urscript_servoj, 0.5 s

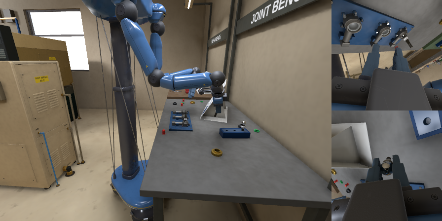R joints -1 20 78 31 -90 1, 584 -91 147, 11 52 -85, 8 -86 -51, 23. L joints 14 -7 111 42 -110 34, 379 147 163, -1 -65 -76, 58 -62 52, 28. Torso joints 842. Base. Camera 568 -1009 424, -31 90 -31, 95 33 0
servoj([-0.0203, 0.3505, 1.3660, 0.5393, -1.5750, 0.0149]) # right
rq_move(193) # right
servoj([0.2460, -0.1219, 1.9402, 0.7295, -1.9266, 0.5996]) # left
rq_move(179) # left
set_torso([0.842])
set_base([0.000, 0.000, 0.0000])

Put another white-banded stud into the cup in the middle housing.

servoj([0.1459, 0.0868, 1.4716, 1.1861, -1.6664, -0.0505]) # right
rq_move(254) # right
servoj([0.2732, -0.1775, 1.7725, 1.1747, -1.7584, 1.0266]) # left
set_base([0.000, 0.000, -0.0003])
